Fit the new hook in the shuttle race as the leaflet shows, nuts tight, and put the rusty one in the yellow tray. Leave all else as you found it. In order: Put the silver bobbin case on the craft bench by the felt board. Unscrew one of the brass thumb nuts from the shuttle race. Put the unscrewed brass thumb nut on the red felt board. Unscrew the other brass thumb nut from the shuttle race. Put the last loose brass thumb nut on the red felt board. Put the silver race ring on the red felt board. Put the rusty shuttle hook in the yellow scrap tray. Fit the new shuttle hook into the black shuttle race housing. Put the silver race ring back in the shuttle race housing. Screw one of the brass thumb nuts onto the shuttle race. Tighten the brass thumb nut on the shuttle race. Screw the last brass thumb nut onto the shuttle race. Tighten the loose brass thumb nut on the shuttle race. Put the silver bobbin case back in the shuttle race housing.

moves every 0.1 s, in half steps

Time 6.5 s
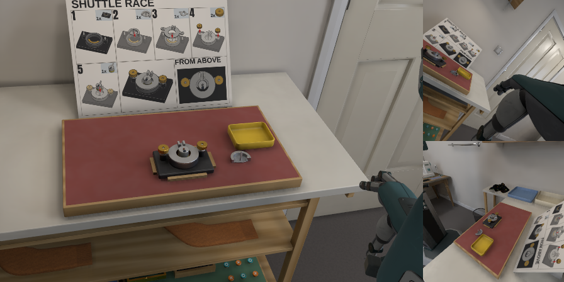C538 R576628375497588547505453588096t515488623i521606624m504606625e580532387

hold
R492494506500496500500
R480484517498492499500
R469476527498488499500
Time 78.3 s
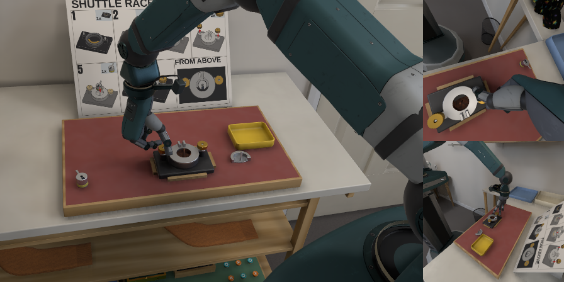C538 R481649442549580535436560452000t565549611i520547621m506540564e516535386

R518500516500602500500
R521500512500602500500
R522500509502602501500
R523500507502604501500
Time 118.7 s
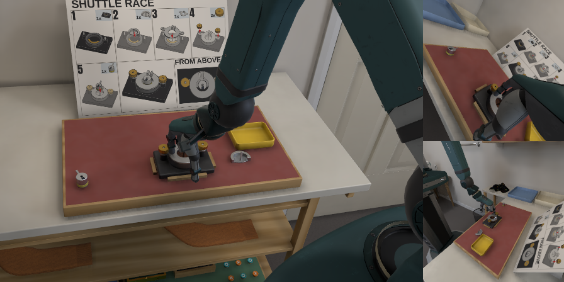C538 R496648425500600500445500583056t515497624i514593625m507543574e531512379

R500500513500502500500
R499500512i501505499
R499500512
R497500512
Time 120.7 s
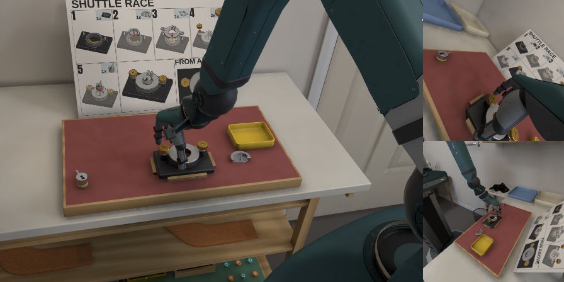C538 R488648432500600500443500582058t515497624i515596626m507543574e529515380

hold
hold
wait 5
R499500504499504504500t500510500i500490500
R496500507498510508500t500512500i500489500
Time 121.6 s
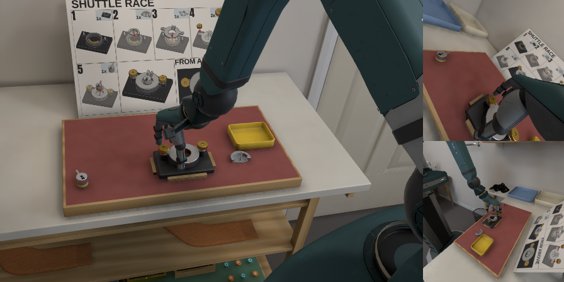C538 R488648432498600500445500583051t515502625i515591626m507543574e529515380

R495502511495514509500t500511500i500490500
R495502511495514509500t500502500i500499500
R497502512496512507500t500512499i500488499m500500498
R497500512496512507500t500503500i500497500m499500500
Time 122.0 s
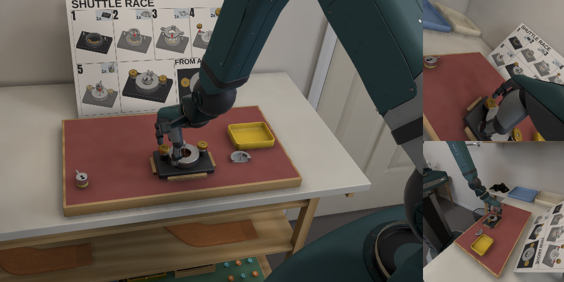C538 R487648434493600497452499588040t515509625i515584626m507543574e529516381

R494500513495514509500
R495500511495514509500t500498500m500500501
R495500511495512509500
R495500509496512507500
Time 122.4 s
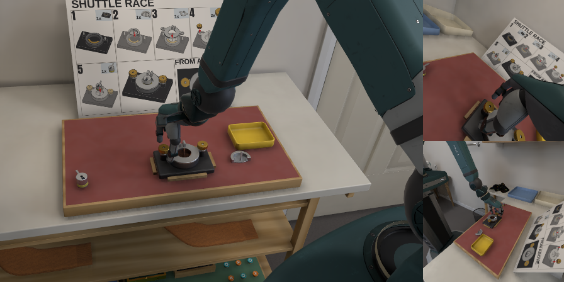C538 R485648437486599494462500592036t515512624i515582626m506543574e529517382

hold
R499500502499502502500
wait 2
Rt500505500i500496499
hold
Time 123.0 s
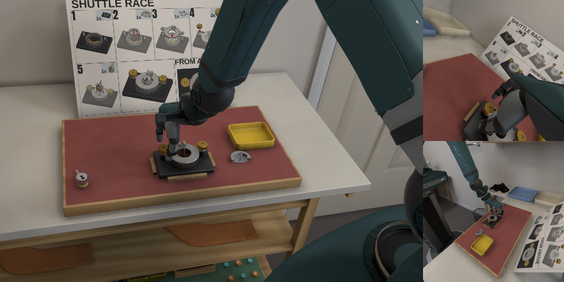C538 R485648437485599494464500593033t515514624i516580625m506543574e529518383

Rt500505500i500495500
Rt500504500i500495500
Rt500504500
Ri500495500
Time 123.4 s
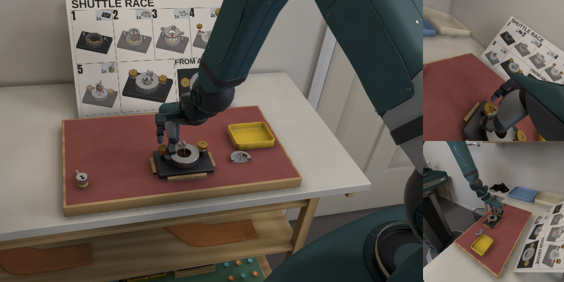C538 R485648437485599494464500593026t515518624i516575625m506543574e529518383

Rt500504500i500496500
Rt500504500i500496500
Rt500504500i500496500
Rt500504500i500496500
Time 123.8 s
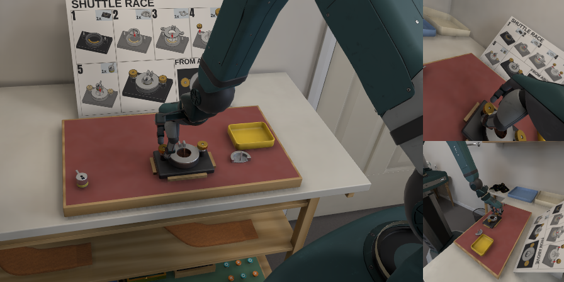C538 R485648437485599494464500593019t516523624i516570625m506543574e529518383

Rt500504500i500496500
Rt500504500i500496500
Rt499504500i499496500
Rt499504500i499496500
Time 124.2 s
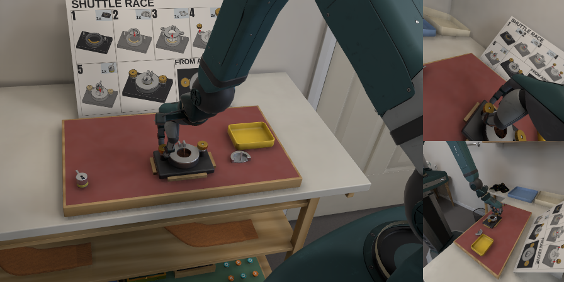C538 R485648437485599494464500593013t515527625i515565625m506543574e529518383

Rt500499500i500495500
Rt500499500i501495500
Rt500502500i500499500
Rt501509498i501495498m500500499
Rt501516496i501489496m500500497
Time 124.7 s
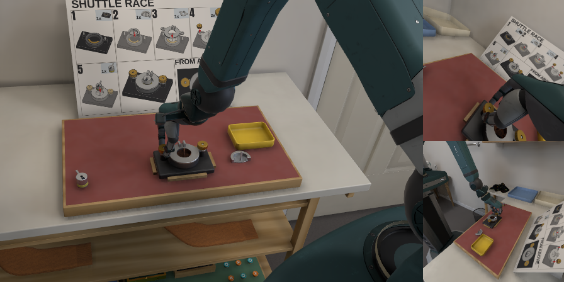C538 R485648437485599494464500593011t515527625i515563626m506543574e529518383

Rt501516496i502487496
R499500502501498498500i502487496m500500497
R498500501504492495500m500500497
R496500501505484489500m500500497
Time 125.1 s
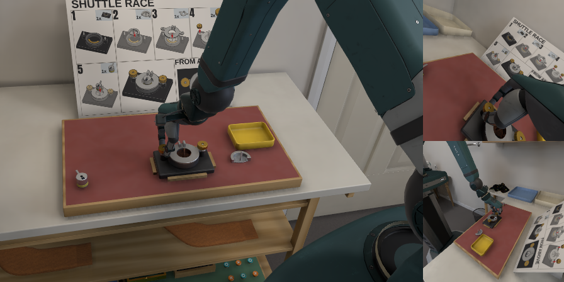C538 R485648437486599494462500592009t515528624i515562625m507544570e528518383

R496500499506478485500t502517495i503486495m500500497
R496500499509476484500i502486495m500500497
R496500499509474484500m500500497
R496500499511474484500t500514496i501489496m500500497
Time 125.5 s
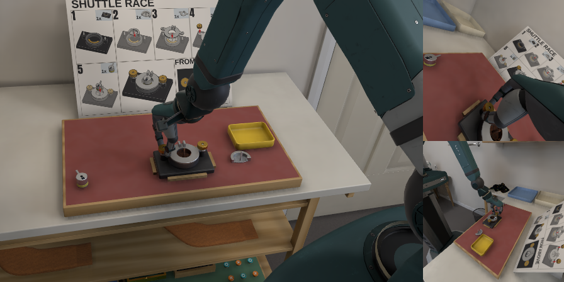C538 R485648437499600499445500583009t517529624i515562625m507544566e528518382

R496500499510474486500t499509498i501493498m500500497
R496500499510474486500t499507498i501495499m500501498
R496500499512476487500
R497500497512474487500t499509498i501493498
